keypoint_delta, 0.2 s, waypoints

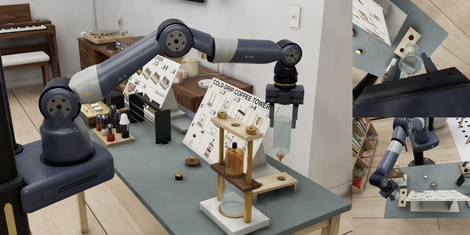R 319 514 1267, 0 100 0, 98 0 -21, 55. Base. Camera 762, -1 36 93, 100 2 0

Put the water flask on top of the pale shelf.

R490462482503499499493500501 B500500500
